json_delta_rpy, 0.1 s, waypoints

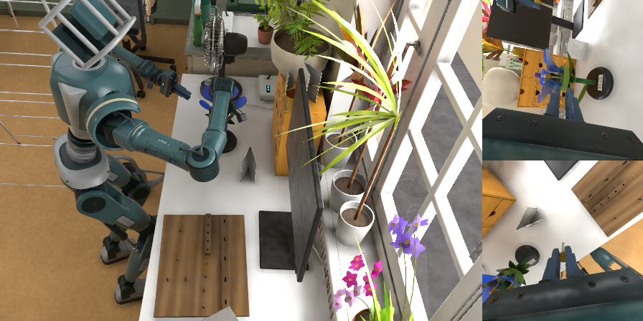R 392 -248 1023, 0 0 -100, -81 -59 0, 11. L 401 109 946, 55 -80 -24, -14 20 -97, 11. Base. Camera -127 -1315 2111, 35 61 -71, 89 -44 6

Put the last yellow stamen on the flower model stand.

{"right": {"position": {"x": 47.6, "y": 70.9, "z": 33.1}, "rotation": {"roll": 0.4, "pitch": -0.2, "yaw": -6.2}, "grip": 0.07}, "left": {"position": {"x": 0.1, "y": 0.0, "z": 0.0}, "rotation": {"roll": 0.4, "pitch": 0.0, "yaw": -0.4}}, "base": {"forward": 0.1, "left": 0.0, "turn_left": 0.0}}
